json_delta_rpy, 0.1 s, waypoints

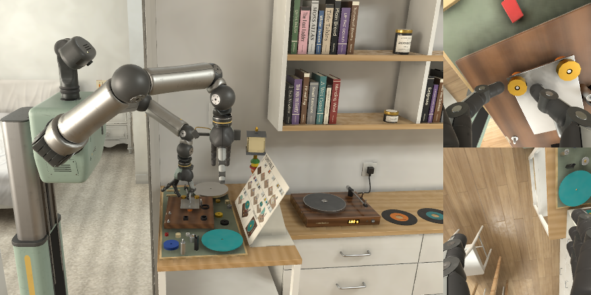R 571 -199 453, 0 0 -100, 0 100 0, 126, tips 0 -75 145, 23 74 147, 0 74 147, -23 74 147. L 417 421 76, -4 2 -100, 90 -43 -4, 31, tips 0 25 145, 23 -103 129, 0 -24 146, -23 -102 130. Base. Camera 519 -1476 954, 4 95 -32, 100 -3 2

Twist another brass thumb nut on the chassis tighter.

{"right": {"position": {"x": 0.2, "y": 0.1, "z": 0.0}, "rotation": {"roll": 0.0, "pitch": -0.1, "yaw": 0.0}}, "left": {"position": {"x": 0.3, "y": 0.4, "z": -1.1}, "rotation": {"roll": 0.1, "pitch": 0.2, "yaw": 34.3}, "thumb": {"thumb_x": 0.0, "thumb_y": 0.1, "thumb_z": 0.3}, "index": {"index_x": 0.0, "index_y": 0.8, "index_z": 0.7}, "middle": {"middle_x": 0.0, "middle_y": -0.3, "middle_z": 0.1}, "ring": {"ring_x": 0.0, "ring_y": -0.3, "ring_z": -0.2}}, "base": {"forward": -0.1, "left": 0.0, "turn_left": 0.0}}
